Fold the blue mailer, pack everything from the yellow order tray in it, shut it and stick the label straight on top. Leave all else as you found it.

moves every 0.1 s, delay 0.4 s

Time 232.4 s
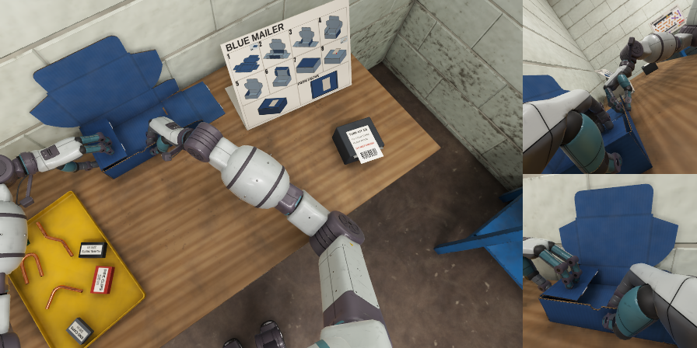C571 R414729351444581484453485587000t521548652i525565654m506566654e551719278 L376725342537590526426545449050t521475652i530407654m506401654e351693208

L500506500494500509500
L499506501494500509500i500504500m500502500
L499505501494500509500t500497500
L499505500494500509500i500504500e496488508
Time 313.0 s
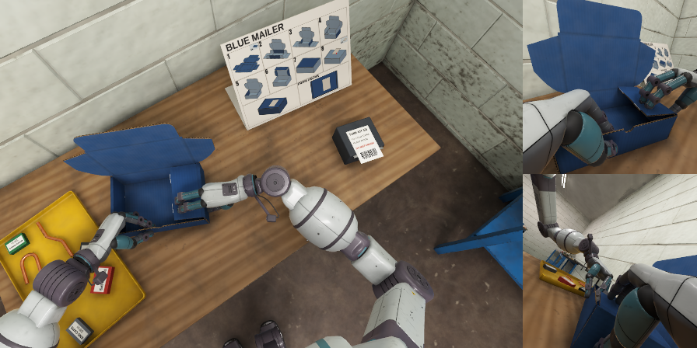C571 R453726301431572490429431489079t521504654i530603655m506604654e593723244 L417730286556581515510511401000t521454653i529436655m505437654e338692149

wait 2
R498501500501500496500
R497502500501500492500
R497503500501500490500t501506500m500499500
R497504500501500489500i500499500
R497503500502500489500t501505500i500498500m500498500
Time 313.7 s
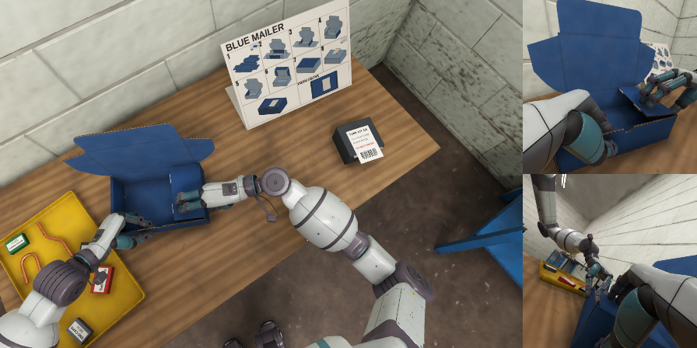C571 R452726301433574490427432489078t521505654i529602655m506604654e594722245 L417730286556581515510511401000t521454653i529436655m505437654e338692149

R498503500502500490500t501505500i500497500m500498500
R498504499502500490500i500497500m500497500
R498505499502500489500t500504500i500496500m500497500
R499505500501500489500t500504500i500496500m500497500
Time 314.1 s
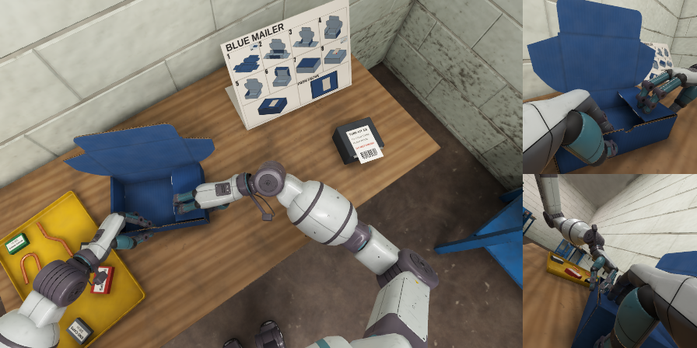C571 R452728301446584492417445488073t521509654i530601655m506603655e595717253 L417730286556581515510511401000t521454653i529436655m505437654e338692149

R499505501501500490500t500505500i500496500m500497500
R499504501501500494500t500505499m500497499
Rt500505499i500496499m500496499
Rt500505499i500496499m500496499
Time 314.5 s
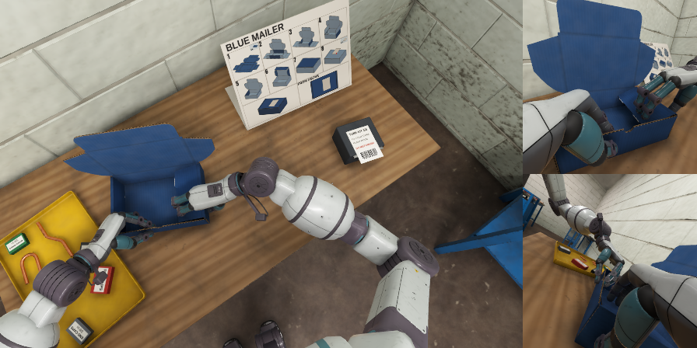C571 R452730301460591494410459487065t521513654i529598655m506599655e594713260 L417730286556581515510511401000t521454653i529436655m505437654e338692149

Rt500505500i500495499m500496500
hold
Rt500505500i500496500
Rt500506500m500497500
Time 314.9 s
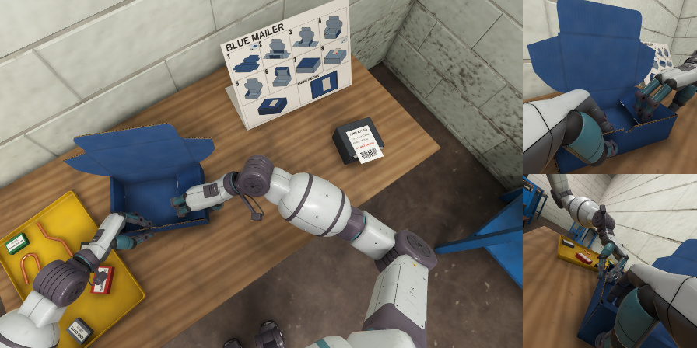C571 R452731301464593495408464486059t521516653i530595654m506596654e593713263 L417730286556581515510511401000t521454653i529436655m505437654e338692149

R500501500500500499500
R500503500500500496500
R500505500501500493500t500506500i500496500m500497500
R500506500501500492500
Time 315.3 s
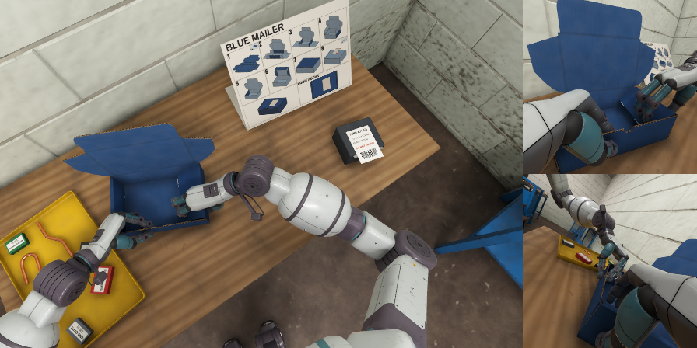C571 R452731301464593495408464486057t521517653i530593654m506594654e593713262 L417730286556581515510511401000t521454653i529436655m505437654e338692149

R500507500501500492500t501505500i500495500m500496500
R500508501501500492500t501505500m500496500
R501507501501500492500i500496500
R502506501501500492500t500505499i500496499m500496499
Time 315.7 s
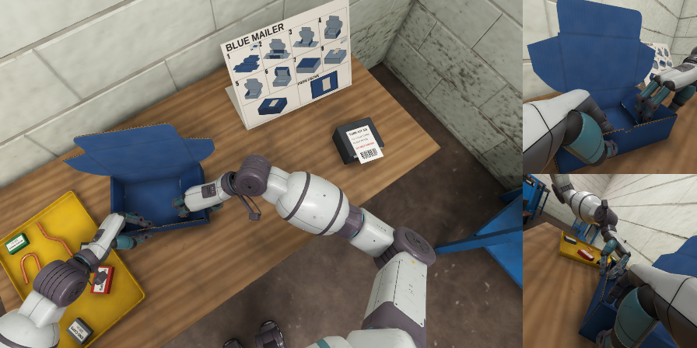C571 R452732301471596496405471486051t521520653i529591654m506592654e592712264 L417730286556581515510511401000t521454653i529436655m505437654e338692149

R502505501501500492500t500505499i500495499
R502506501501500492500m500497500
R502506502501500493500t500503500i500497500m500498500 Lt498473489m502509495
R503505502501500493500t500503500i500497500m500497500
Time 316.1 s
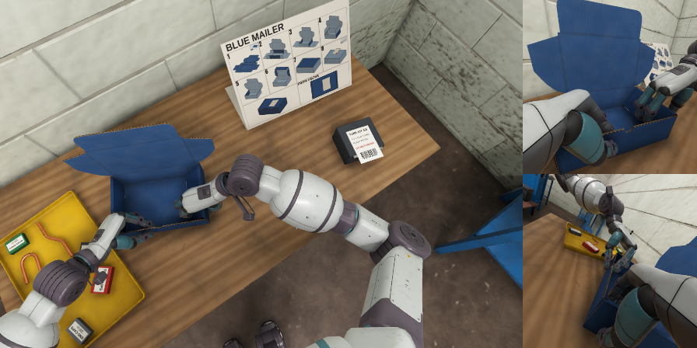C571 R453735301482598497403482486043t522524653i529588654m506588654e590711268 L417731286556581515510511401000t521454653i529436655m505437654e338692149

R504504501501500493500t500504500i500496500
R504504502502500493500t500505499i500495500m500496500
R504504501501500494500t500506499i500494499m500496500
R503503501500500496500t500506499i500493499m500495500
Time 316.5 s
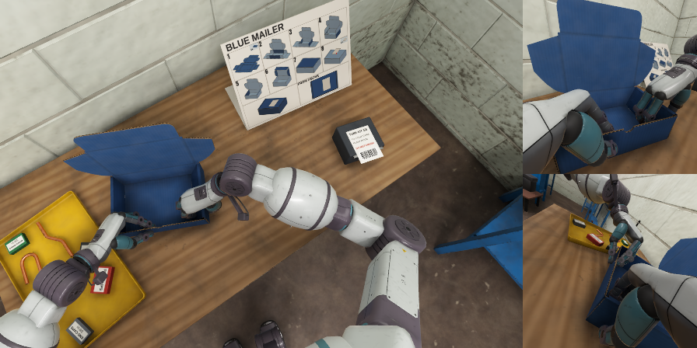C571 R455737301494600499401494486035t522529653i529584654m506585654e586709273 L417731286556581515510511401000t521454653i529436655m506437654e338692149

Rt500505499i500492498
Rt500504499i500492498m500495499
R503504501500500499500t500504499i500491498
Rt500505499m500494498
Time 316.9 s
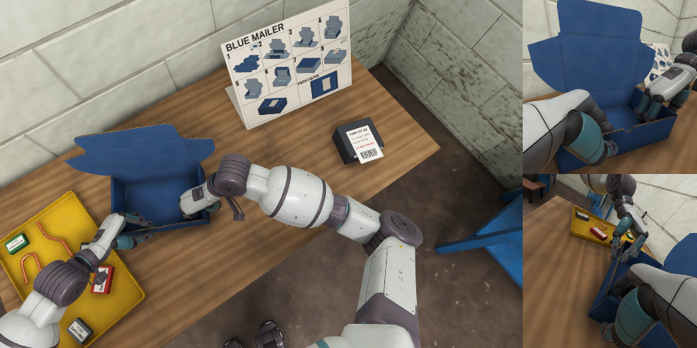C571 R456737302501600500401501485029t522535652i530584654m506584654e585708275 L417731286557581515510511401000t521454653i529436655m506437654e338692149

Rt500506499i500490498
hold
R503503502499500502500t501507498i500489497
R504504502499500504500t501508497m500494498
R504504501499500505500t501509497i500488497
R504503501499500505500t501509498m500493498
R504503501499500505500t501510498i500488497
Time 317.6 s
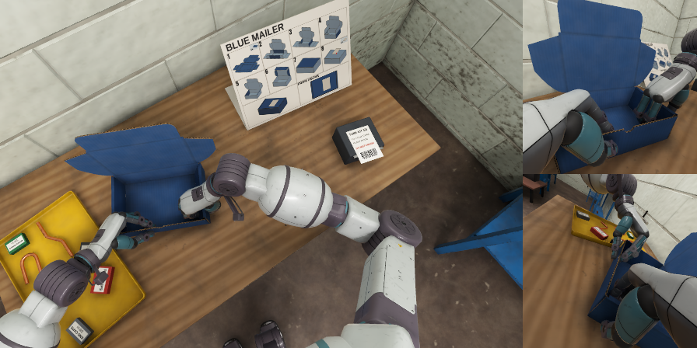C571 R456737302502600500401502485025t522537652i530582654m506583654e584708275 L417731286557581515510511401000t521454653i529436655m506437654e338693149

R504503501499500505500i499487496
R504503501499500506500t501510498i499485496m500492498
R504502501499500505500t501511497m500491497
R503502501i500484495
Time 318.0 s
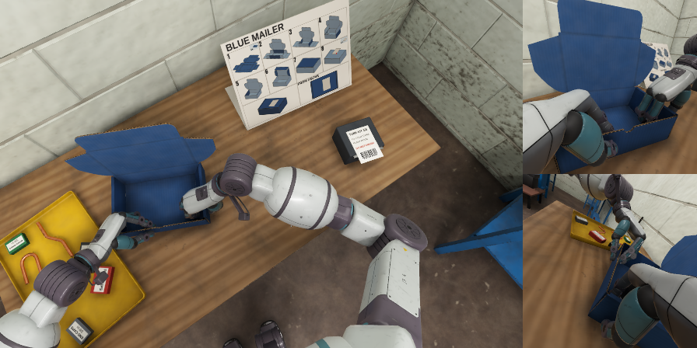C571 R456738302495600499401494485024t522538651i530582654m506583654e588709272 L417731286557581515510511401000t521454653i529436655m506437654e338693149

Rt501512497i500483495
Rt501512496i500482494m500490496
Rt501513496
Rt501514496i500481494m500489496
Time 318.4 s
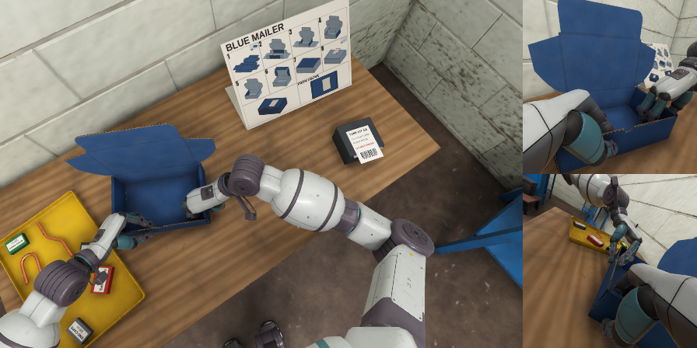C571 R457738302486599498402486485022t522540651i529583655m506583655e591709269 L418731286557581515510511401000t521454653i529436655m506437654e338693149

Rt502515495
R501502501501500499500t501510497i500487496m500493497
R500502501501500496500t500502499i500497499m500499499
R499503501501500492500t500499500i500501500m500501500
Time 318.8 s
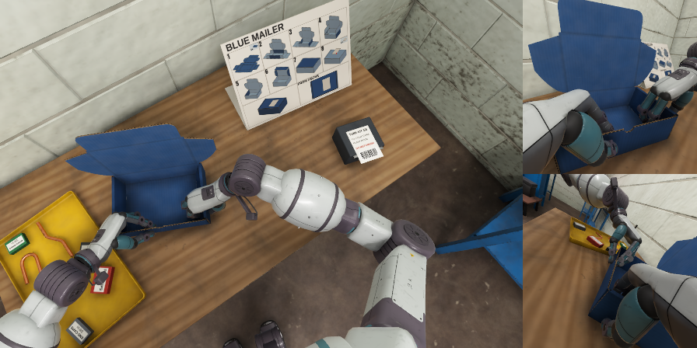C571 R457738302487599498402486485022t522540651i530582654m506583654e591709269 L418731286557581515510511401000t521454653i529436655m506437654e338693149

R498503501501500490500t500501500
R497504501502500490500t500501500i500499500m500499500
R497504501502500490500
R498503500501500491500t500500501i500496499 Lt499472489
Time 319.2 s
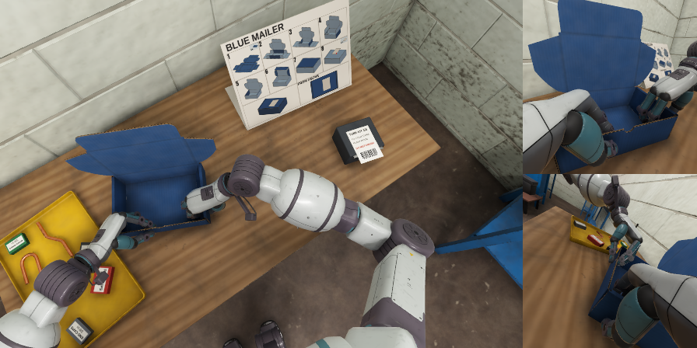C571 R457738302489599499402489485022t522540651i530582654m506583654e590709270 L418731286557581515510511401000t521454653i529436655m506437654e338693149

R500503500t501512498i500489497m500494498
R502503501500500499500t502523493i499482495m501491497
Rt502525492i499482495m501491497
R502502501499500501500i499481495m501490497
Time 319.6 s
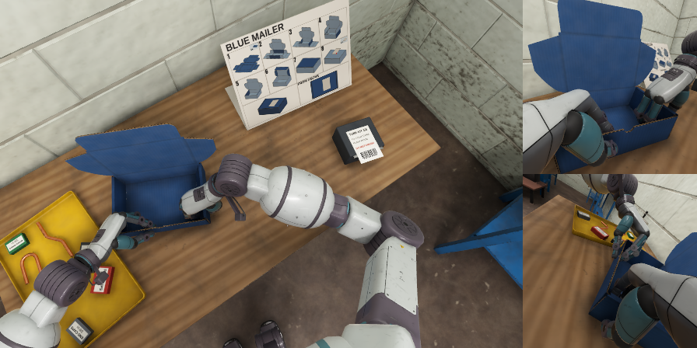C571 R457738302503600501401503485026t522538651i530585655m505585654e584708275 L418731286557581515510511401000t521454653i529436655m506437654e338693149

R502502501499500503500
R502502501499500505500t503523492i500482495m500490498
R502502500499500507500i500483495
R501502500499500507500
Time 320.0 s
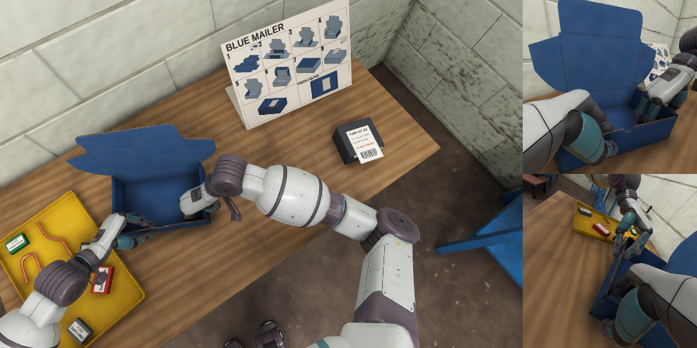C571 R457738302506600501401506485023t522540651i529583654m506584654e583708277 L418731286557581515510511401000t521454653i529436655m506437654e338693149

R500501500499500507500t503521492i500484495m500493497
R499501500499500508500
R500501500499500508500t503520493m500494498
R500501499499500507500t502520493
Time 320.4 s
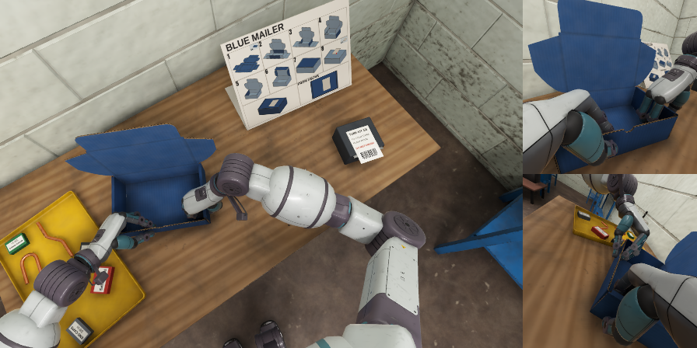C571 R458739302498600500401498485012t522545650i530577653m506578653e588708273 L418731286556581515510511401000t521454653i529436655m506437654e338692149

R499501499499500504500i499488496
Rt503519493m501495499
Ri500487495
hold
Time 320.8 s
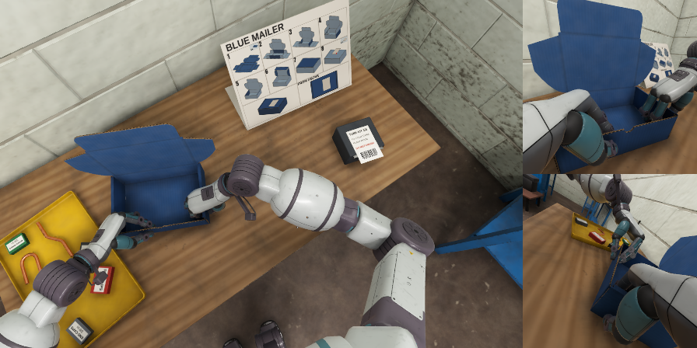C571 R458739302488599499402488485004t522549649i530573653m506574652e592708269 L417731286556581515510511401000t521454653i529436655m506437654e337692149

Rm500495498
Lt500472488i500520491m500508496
R497501499500500499500
R496502499500500495500
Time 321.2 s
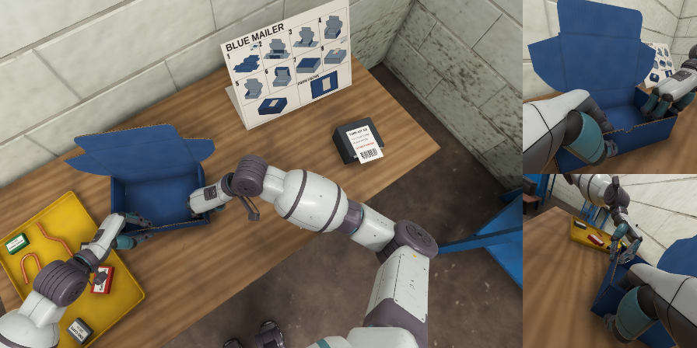C571 R459739302487599498402486485004t522549650i530573653m506574653e593708268 L417731286556581515510511401000t521454653i529436654m506437654e338692149

R495503499501500491500
R495505499501500489500 Li502521490
R495506499501500488500
R495507499502500488500
R496508500502499490500
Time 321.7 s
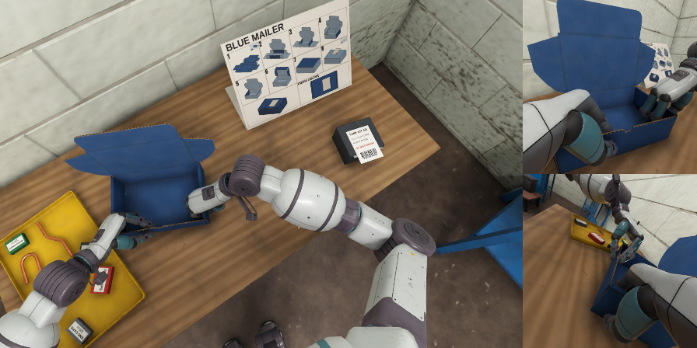C571 R458739302492600499401491485004t522549650i530573653m506574653e591708270 L417730286556581515510511401000t520453653i527436654m505437654e338692149

R497507500500499494500
hold
hold
R499505500500500501500t502518493i499489496m500497499
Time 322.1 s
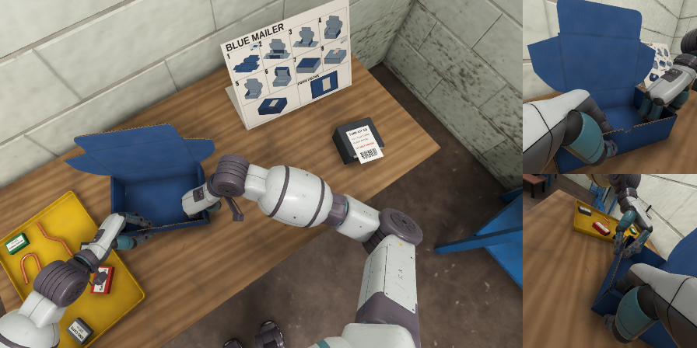C571 R458739302509600502402510485004t522548650i530572652m506573652e583707277 L417730286556581515510511401000t520453653i527436654m505437654e338692149

R499503500499500502500t501511497i499493498m500499500
R499500500499500503500t500504499i500498499
R499497500499500504500t501500500i501500500m500500499
R498490504499500504500t500500499m500500499
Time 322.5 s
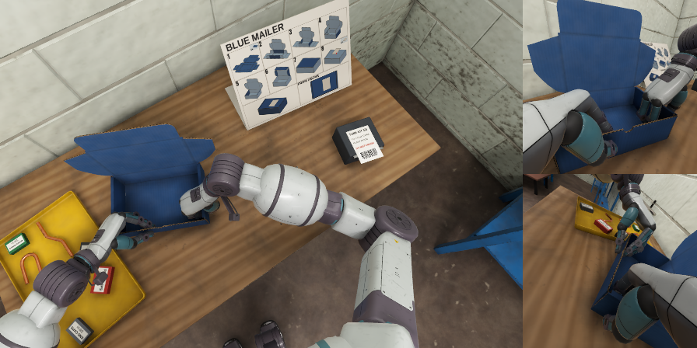C571 R458739302511599502402511485004t522548650i530572652m506573652e581707278 L417730286556581515510511401000t520453653i527436654m505437654e338692149

R497482508499500504500t500502499i500499500
R497477511499500505500t500502499i499500500
R498478511499500505500t500501499i500502500m500502501
R499475511499500504500t500496499i500507500m500506501
